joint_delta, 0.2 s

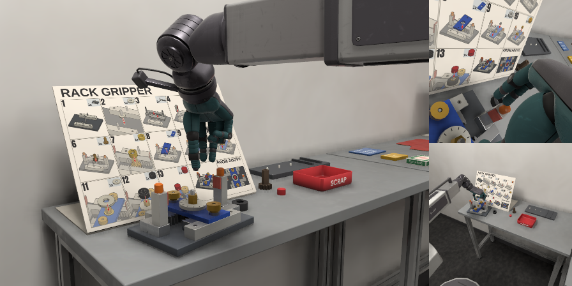R joints -8 88 118 -36 -77 74, 705 -3 131, -1 -1 -100, 49 -87 0, 56, tips 15 11 122, 24 82 123, 7 82 123, -9 30 75, -18 31 67. Torso joints 713. Camera 165 490 280, 71 -69 -16, -70 -72 -1

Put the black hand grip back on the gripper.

R560509480548597328498t500502500i500500500m500500500r500501502l500501502
